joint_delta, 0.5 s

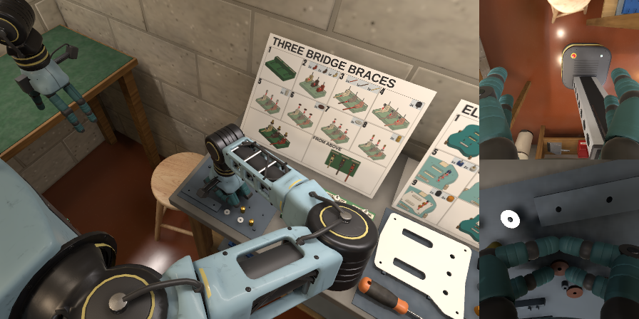R joints 75 40 -100 106 73 -75 -10, 423 -126 847, 0 0 -100, 19 98 0, 0, tips 19 -6 108, 19 7 108, -19 14 108, -19 -13 108. L joints -7 127 13 140 -62 66 -39, 318 250 1047, 0 0 -100, 0 -100 0, 112, tips 19 66 131, 19 -66 131, -19 -66 131, -19 66 131. Torso joints 729. Base. Camera 93 -344 1553, 51 29 -81, 52 -86 2

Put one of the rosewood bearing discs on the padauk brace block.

R515509512512521479496500t500503498i500494496m500493496r500507497 L501500500501500500500500 B500500500
